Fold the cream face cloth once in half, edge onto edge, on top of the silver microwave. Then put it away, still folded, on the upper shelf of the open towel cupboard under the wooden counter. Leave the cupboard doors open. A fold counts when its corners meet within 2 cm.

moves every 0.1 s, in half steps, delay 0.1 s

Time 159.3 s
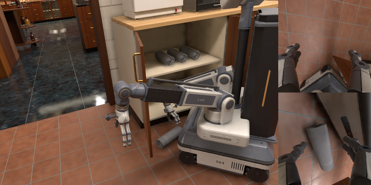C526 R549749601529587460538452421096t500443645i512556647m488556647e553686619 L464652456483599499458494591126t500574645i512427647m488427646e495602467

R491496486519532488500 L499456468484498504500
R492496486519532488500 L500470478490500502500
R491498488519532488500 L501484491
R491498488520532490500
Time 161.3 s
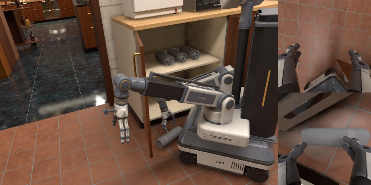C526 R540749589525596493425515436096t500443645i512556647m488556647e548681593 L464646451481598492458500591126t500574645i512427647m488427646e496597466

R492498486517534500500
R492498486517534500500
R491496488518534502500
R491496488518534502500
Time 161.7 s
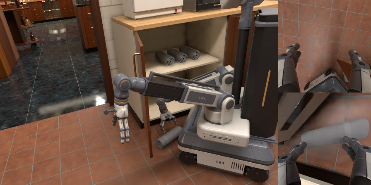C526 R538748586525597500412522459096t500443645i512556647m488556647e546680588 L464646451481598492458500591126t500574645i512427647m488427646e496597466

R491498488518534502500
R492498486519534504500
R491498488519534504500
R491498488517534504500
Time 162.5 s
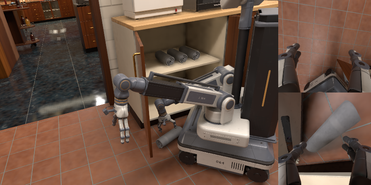C526 R534748581523596513403521513096t500443645i512556647m488556647e543681577 L464646451481598492458500591126t500574645i512427647m488427646e496597466

R491498488517534506500
R491498488518534508500
R491498486516534509500
R491496488516534509500
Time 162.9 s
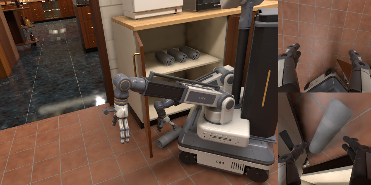C526 R532748579522595520409513539096t500443645i512556647m488556647e542681572 L464646451481598492458500591126t500574645i512427647m488427646e496597466

R491496488517534511500
R491498486517532511500
R491498488517532511500
R493498488515532511500
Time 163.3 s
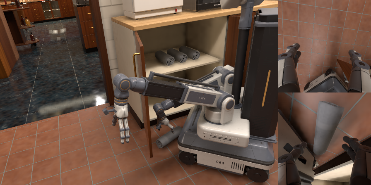C526 R530748577521594527421500561096t500443645i512556647m488556647e540682567 L464646451481598492458500591126t500574645i512427647m488427646e496597466

R494496490515530511500
R494498490512526510500
R495498493509518507500
R497498497506512504500
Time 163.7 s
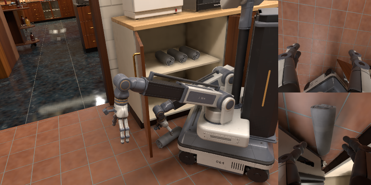C526 R529748575520593532434489574096t500443645i512556647m488556647e539683563 L464646451481598492458500591126t500574645i512427647m488427646e496597466

hold
hold
hold
R500508500
R499518503500502500500
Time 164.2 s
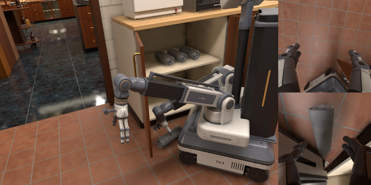C526 R528748575520592533435487575096t500443645i512556647m488556647e539683562 L464646451481598492458500591126t500574645i512427647m488427646e496597466

R498530505
R497540508498504501500
R497544508
R498544505
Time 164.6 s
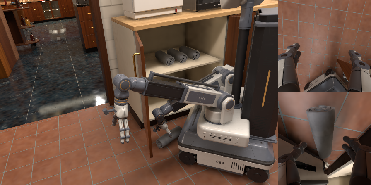C526 R528755576521593532437488577096t500443645i512556647m488556647e537690564 L464646451481598492458500591126t500574645i512427647m488427646e496597466

R499542503
R499542503
R498540501
R500536500
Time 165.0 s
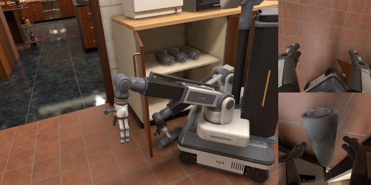C526 R528765576521593532437488577097t500442645i512556647m488556647e536698564 L464646451481598492458500591126t500574645i512427647m488427646e496597466

R500530500
R500524500t500502500
R500518500
R500510500t500502500
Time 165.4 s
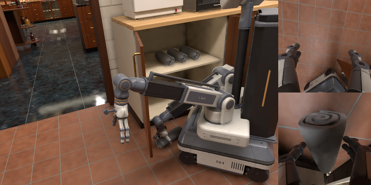C526 R528771576521593531437488577097t500442645i512556647m488556647e536703564 L464646451481598492458500591126t500574645i512427647m488427646e496597466

R500504500t500501500
hold
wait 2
Rt500508500i500492500m500492500
Rt500512500i500489500m500488500
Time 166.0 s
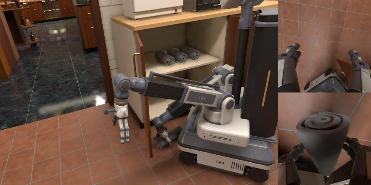C526 R528772576521593531437488577095t500443645i512556647m488555647e536703564 L464646451481598492458500591126t500574645i512427647m488427646e496597466

Rt500503501i500489500m500488500
Rt500497500i500501500m500499500
Rt500509501i500494500m500492500
Rt500523499i500487500m500486500
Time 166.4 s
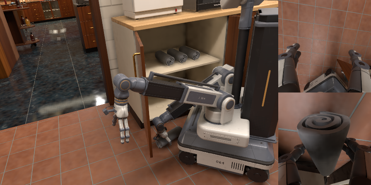C526 R528772576521593532437488577088t500445645i512549647m488550646e536703564 L464646451481598492458500591126t500574645i512427647m488427646e496597466

Rt500531497i500478498m500479499
Rm500478499
Rt500528496i500475497m500474498
hold
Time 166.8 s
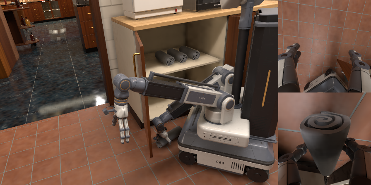C526 R528772576521593531437488577078t500453645i512546647m488548647e536703564 L464646451481598492458500591126t500574645i512427647m488427646e496597466

hold
hold
hold
Rt500525496i500476496m500475496
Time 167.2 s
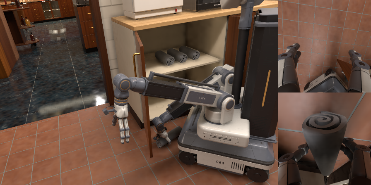C526 R528772576521593532437488577067t500458645i512540646m488542646e536703564 L464646451481598492458500591126t500574645i512427647m488427646e496597466

Rt500529494i500475496m500474496
hold
hold
hold
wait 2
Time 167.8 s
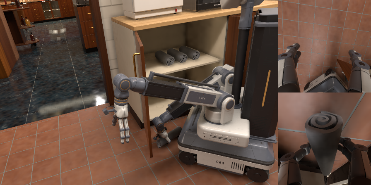C526 R528772576521593532437488577055t500463645i512534646m488536646e536703563 L464646451481598492458500591126t500574645i512427647m488427646e496597466

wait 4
R501492502
R501484504
R500472506
R501460508
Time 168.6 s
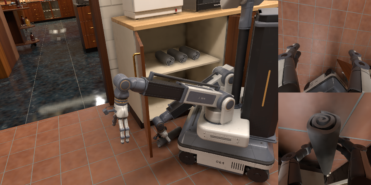C526 R528770577521593532437488577052t500464645i512533646m488534646e536701564 L464646451481598492458500591126t500574645i512427647m488427646e496597466

R502446510
R503440514
R504442511499496498500
R506448510500492494500
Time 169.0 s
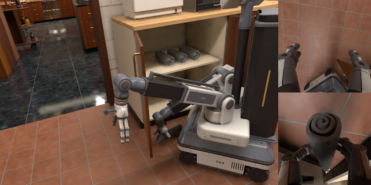C526 R528760579520593531437488577051t500464645i512532646m488534646e538691567 L464646451481598492458500591126t500574645i512427647m488427646e496597466

R508454505498486490500
R510462503498480488500
R511468500497474486500
R512470498498472484500
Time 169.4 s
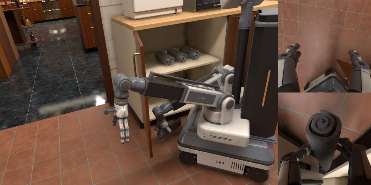C526 R530751580523592532428494569051t500464645i512532646m488534646e539685567 L464646451481598492458500591126t500574645i512427647m488427646e496597466

R512470498498472484500
R510472498496472484500t500527492i500479495m500477494
R510474498495470482500
R510474498495470482500
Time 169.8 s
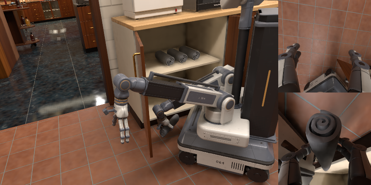C526 R532746580526590534415505552051t500465645i512532646m488533646e539682565 L464646451481598492458500591126t500574645i512427647m488427646e496597466

R510474498495472482500
R511474500494474483500
R511476500494472483500
R511476500495472482500
